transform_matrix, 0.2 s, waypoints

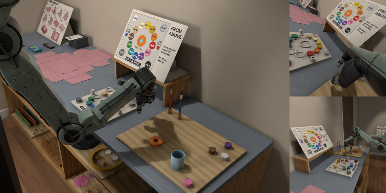R 475 333 100, -12 7 -99, 20 98 4, 22, tips 20 28 149, 20 85 150, 8 52 89, -13 48 79. Base. Camera 554 -799 831, -5 86 -51, 100 7 2
matrix: -0.972 0.204 -0.120 0.475 0.197 0.978 0.068 0.333 0.131 0.043 -0.990 0.100; gripper: 0.022; thumb: 0.020 0.028 0.149; index: 0.020 0.085 0.150; middle: 0.008 0.052 0.089; ring: -0.013 0.048 0.079
base: 0.000 0.000 0.000

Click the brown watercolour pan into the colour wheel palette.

matrix: -0.912 0.396 -0.112 0.538 0.387 0.918 0.091 0.297 0.139 0.040 -0.989 0.100; thumb: 0.019 0.027 0.149; index: 0.020 0.084 0.150; middle: 0.008 0.053 0.089
base: 0.000 0.000 -0.001
